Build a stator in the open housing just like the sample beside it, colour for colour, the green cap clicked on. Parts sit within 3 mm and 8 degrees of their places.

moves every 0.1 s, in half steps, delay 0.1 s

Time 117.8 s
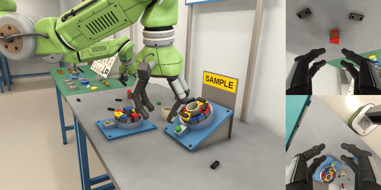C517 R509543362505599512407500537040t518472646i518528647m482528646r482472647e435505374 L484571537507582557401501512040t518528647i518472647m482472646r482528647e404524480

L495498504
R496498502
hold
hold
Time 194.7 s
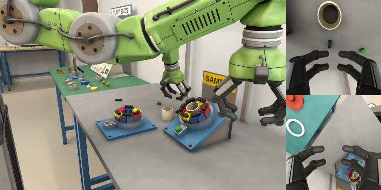C517 R552543351506599511407501536040t518472631i518528631m482527630r482473630e478505363 L542579484523594526426500567022t519519630i518481630m482481631r482519631e450520461

L518540506502510494500
L504526501
L497512500
hold
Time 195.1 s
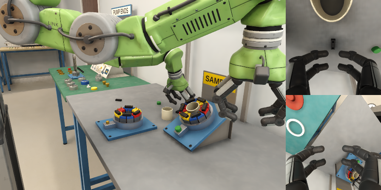C517 R552543351506599511407501536040t518472631i518528631m482527630r482473630e478505363 L545584485526593526429501570023t519519630i518481631m482481631r482519631e451521462

hold
L497500500
L497506500
L498518499
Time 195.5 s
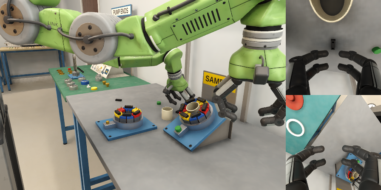C517 R552543351506599511407501536040t518472631i518528631m482527630r482473630e478505363 L545585485527593526429501570023t519519630i518481631m482481631r482519631e451521462

L498526499500502500500
L496532499
L494530501
L497524500
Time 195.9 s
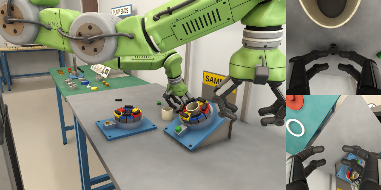C517 R552543351506599511407501536040t518472631i518528631m482527630r482473630e478505363 L545592484527593526429501571023t519519630i518481631m482481631r482519631e451522462

L500514500
hold
L496506499
Lt500501501
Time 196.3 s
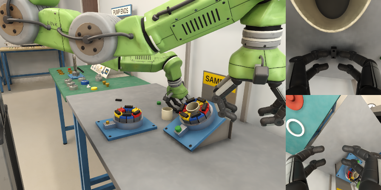C517 R552543351506599511407501536040t518472631i518528631m482527630r482473630e478505363 L546593484527593526429501571021t519519630i518482630m482481631r482519631e452522462

Lt500498501i500501501m500503500r500497500
Lt500495501i500504501m500505500r500495500
Lm500505500r500495500
Li500504501m500505500r500495500
Lt500498501i500504501m500505500r500495500
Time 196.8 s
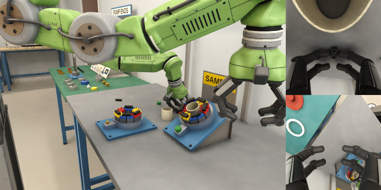C517 R552543351506599511407501536040t518472631i518528631m482527630r482473630e478505363 L546593484527593526429501571013t519514630i518485630m482485631r482515631e452522462

Lt500498501i500504501m500505500r500495500
Lt500498501i500504501m500505500r500495500
Lt500503501i500499501m500505500r500495500
Lm500505500r500495500
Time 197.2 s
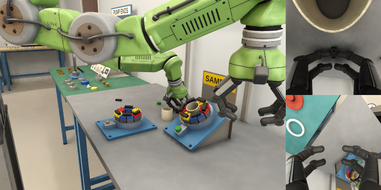C517 R552543351506599511407501536040t518472631i518528631m482527630r482473630e478505363 L546593484527593525429501571009t519513630i518488630m482491631r482509631e452522462

L494504501t500499500i500502500m500502499r500498499
L494496501t500497500i500505499m500503497r500497497
L494486501t500495499i500506498m500505496r500495496
L494472501501498498500t500496498i500506497
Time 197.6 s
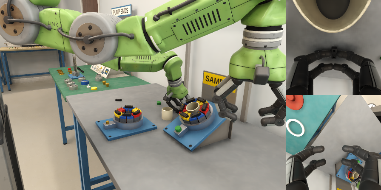C517 R552543351506599511407501536040t518472631i518528631m482527630r482473630e478505363 L545592484527593526429501571008t519513630i518489630m482494630r482506630e452522462

L496458502501494498500t500496499i500505498m500503499r500497499
L494442498500486500500t500497499i500504498m500502499r500498499
L492424494500476500500
L476412485500464500500r500498499
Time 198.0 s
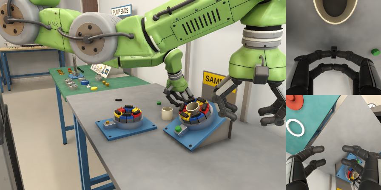C517 R552543351506599511407501536040t518472631i518528631m482527630r482473630e478505363 L544580484525593528423501564008t519513631i518489631m482494630r482506630e451521461

L455412478500452500500m500503499r500497499
L431436463499442502500i500505497
L414462449500436503500t500496498i500506497m500504498r500496498e474492474
L404480445500434503500m500505497r500495497
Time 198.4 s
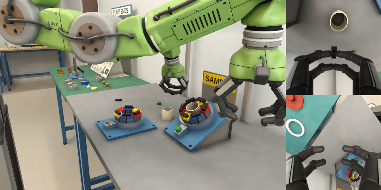C517 R552543351506599511407501536040t518472631i518528631m482527630r482473630e478505363 L532567477513593535405502530008t519513631i518489630m482494630r482506630e446520456

L402486448500434503500t500495497i500507497
L395494450500434503500
L391502450500436503500
L395508448499440502500
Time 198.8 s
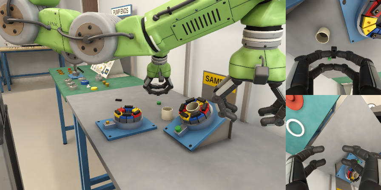C517 R552543351506599511407501536040t518472631i518528631m482527630r482473630e478505363 L513565468498593538400502491007t519512630i518489631m482494630r482506630e439520454

L404512449499446502500
L420522458500458503500
L438532470500470503500
L463536483500482503500
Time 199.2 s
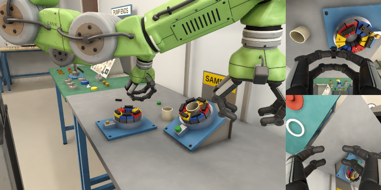C517 R552543351506599511407501536040t518472631i518528631m482527630r482473630e478505363 L493569458486593535410502456007t519512630i518489631m482494630r482506630e428522452

L483532493499490502500t500497499i500505498m500503499r500497499
L494518498t500498499i500504498m500502499r500498499
hold
hold
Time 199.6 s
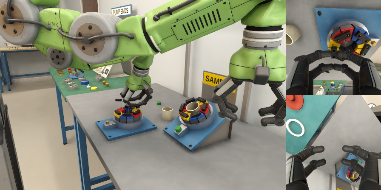C517 R552543351506599511407501536040t518472631i518528631m482527630r482473630e478505363 L492574457483593534412501452008t519513631i518489631m482494630r482506630e427525452

hold
hold
L500500503
L505500503500502500500
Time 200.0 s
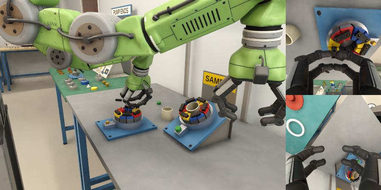C517 R552543351506599511407501536040t518472631i518528631m482527630r482473630e478505363 L492574457483593534412501452008t519513631i518489631m482494630r482506630e427525452

L503502502
L500504500
L497504500
L497504500
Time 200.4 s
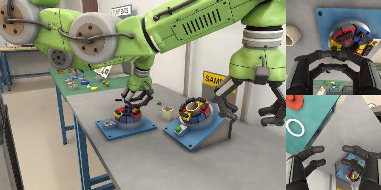C517 R552543351506599511407501536040t518472631i518528631m482527630r482473630e478505363 L492575457483593534412501453008t519513631i518489631m482494630r482506630e427525452

L497506500
L497506500
L497504500
L497504500
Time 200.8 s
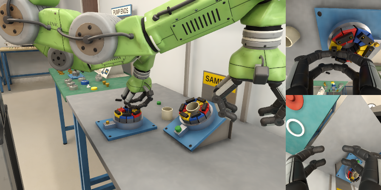C517 R552543351506599511407501536040t518472631i518528631m482527630r482473630e478505363 L492576457483593534412501453008t519513631i518489631m482494630r482506630e427526452

hold
hold
hold
Lt500499499i500502499m500501499r500499499
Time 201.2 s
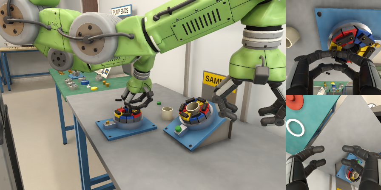C517 R552543351506599511407501536040t518472631i518528631m482527630r482473630e478505363 L492576457483593534412501453008t519513631i518489631m482494630r482506630e427526452

Lt500501500i500501500m500501500r500499500
Li500499500m500499500r500501500
Lt500501500i500498500m500498500r500502500
Lt500502500i500497500m500497500r500503500
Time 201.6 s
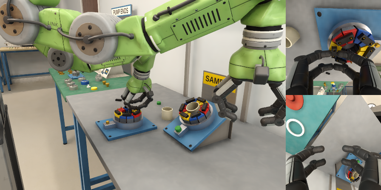C517 R552543351506599511407501536040t518472631i518528631m482527630r482473630e478505363 L492576457483593534412501453011t519514631i518488631m482492630r482508630e427526452

Lt500503500i500497500m500497500r500503500
Lt500505500i500495500m500491500r500509500
Lt500502499
Lm500493500r500507500
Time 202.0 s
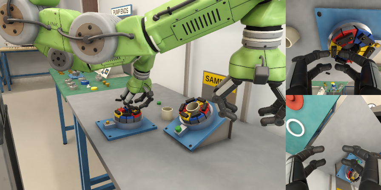C517 R552543351506599511407501536040t518472631i518528631m482527630r482473630e478505363 L492576457483593534412501453019t519518631i518484631m482487630r482513630e427526452

hold
hold
hold
L497490505t500501500i500499499m500498500r500502500
L495472514
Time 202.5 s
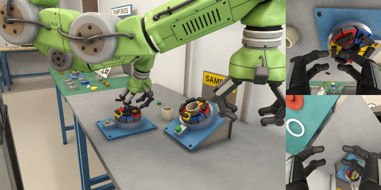C517 R552543351506599511407501536040t518472631i518528631m482527630r482473630e478505363 L492576457483593534412501453020t519518630i518482631m482482630r482518630e427526452

L493464537500496500500r500501500
L492466563500488500500i500499500
L486478588500480500500e498480520
L480490604502472501500
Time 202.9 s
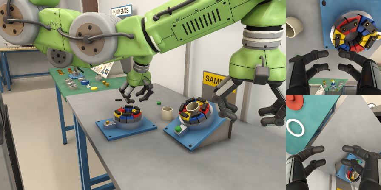C517 R552543351506599512407501536040t518472631i518528631m482527630r482473630e478505363 L491570464483593533413501450022t519519630i518481630m482480630r482519630e426523454

L470500608502466501500
L457506609502462501500
L444510607500460500500
L437512603502460501500
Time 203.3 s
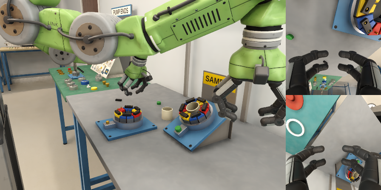C517 R552543351506599511407501536040t518472631i518528631m482527630r482473630e478505363 L485570486475593527427501431022t519519630i518481630m482480630r482519630e425522460

L436512601503460500500
L439512604503460500500
L440514602502462501500
L441518598502466501500
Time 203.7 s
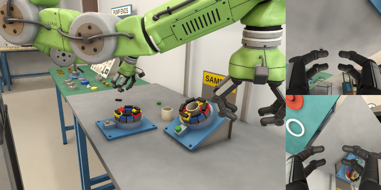C517 R552543351506599512407501536040t518472631i518528631m482527630r482473630e478505363 L470573509467593518453501412022t519519630i518481630m482480630r482519630e422525466

L451528580503472500500e501510526
L468544556503478500500
L483550527503486500500
L495542511
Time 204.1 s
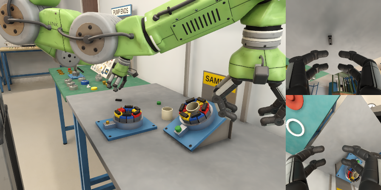C517 R552543351506599511407501536040t518472631i518528631m482527630r482473630e478505363 L462579523464593511470500405022t519519630i518481630m482480630r482519630e422527470

L499526502501498498500
L500512500
L498502499500500500500
hold
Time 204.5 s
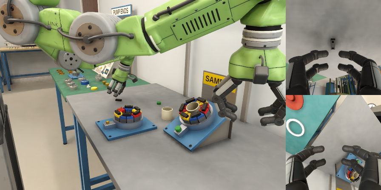C517 R552543351506599511407501536040t518472631i518528631m482527630r482473630e478505363 L461585524464593511473501404022t519519630i518481630m482480630r482519630e422529471

hold
L500510500
L504518501500498500500
L503524502
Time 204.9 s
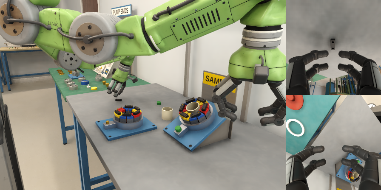C517 R552543351506599511407501536040t518472631i518528631m482527630r482473630e478505363 L461586524464593511473501404022t519519630i518481630m482480630r482519630e422530471

L502528501501498498500
L497526500
L497518500
L497508500
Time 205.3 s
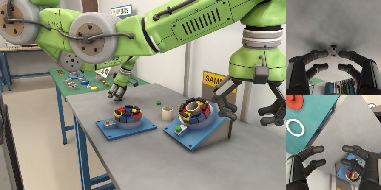C517 R552543351506599511407501536040t518472631i518528631m482527630r482473630e478505363 L462592525464593511474501403022t519519630i518481630m482480630r482519630e423531471

hold
hold
hold
Lt500495500i500505500m500505500r500495500
hold
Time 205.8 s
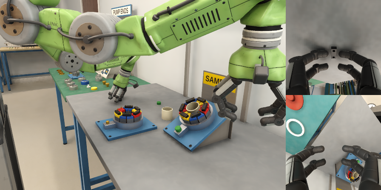C517 R552543351506599511407501536040t518472631i518528631m482527630r482473630e478505363 L462592525464593511474501403022t519519630i518481630m482480630r482519630e423532471

Lm500505500r500495500
Lt500497500i500505500m500505500r500495500
Li500505500m500505500r500495500
Lt500498500m500505500r500495500
